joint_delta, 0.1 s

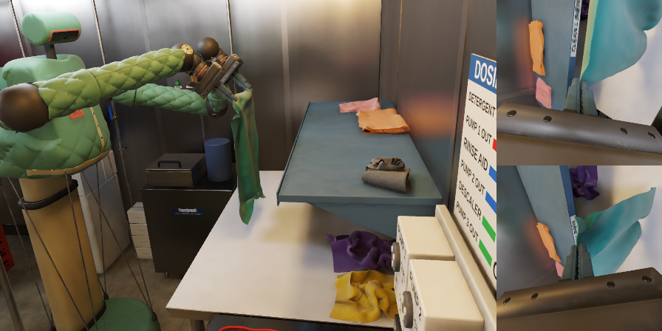R joints 101 44 -88 112 -119 71 -29, 850 -104 1398, 70 16 -69, -68 -15 -72, 2. L joints 68 31 -45 115 40 -104 -40, 831 116 1400, 71 -4 -70, -70 4 -72, 2. Torso joints 856. Base. Camera 1308 -1341 1646, -30 89 -34, 95 30 -8

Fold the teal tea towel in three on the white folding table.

R499498500493501498496498 L502499500494500502497501 B500500500
